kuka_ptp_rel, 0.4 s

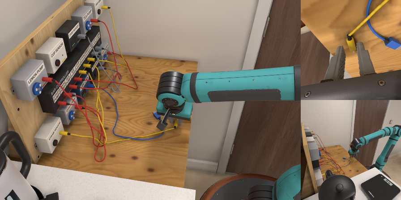R joints 30 -21 128 -23 73 94, 342 -260 35, -18 -33 -93, 89 -46 -1, 21. Camera 555 428 738, -13 -75 -65, -98 18 -1

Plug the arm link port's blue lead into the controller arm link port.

PTP_REL {A1 1.08, A2 0.41, A3 0.69, A4 0.06, A5 -1.54, A6 0.89}
